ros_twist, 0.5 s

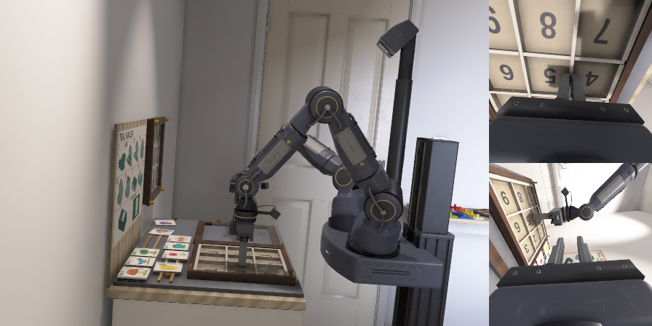R 465 -54 1035, 0 100 1, 1 -1 100, 24. L 459 210 881, 0 0 -100, -1 100 0, 5. Base. Camera 521 1636 1332, -3 -99 -11, -100 2 8

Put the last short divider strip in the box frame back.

right_twist: {linear: {x: 0.000, y: 0.000, z: 0.000}, angular: {x: 0.00, y: 0.00, z: 0.00}}
right_gripper: {position: 0.024}
left_twist: {linear: {x: -0.001, y: 0.003, z: -0.002}, angular: {x: 0.00, y: 0.00, z: 0.00}}
left_gripper: {position: 0.005}
cmd_vel: {linear: {x: 0.000, y: 0.000}, angular: {z: 0.000}}
